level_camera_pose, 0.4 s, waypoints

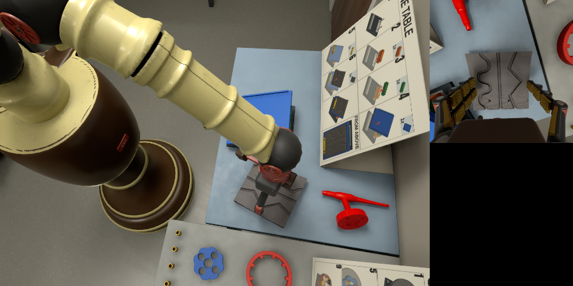R 54 757 193, 0 100 0, -50 0 -86, 116. Camera 793, -12 91 41, 99 13 0
R513689298500600500450500414116

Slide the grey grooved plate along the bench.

R513695299500600500450500413116
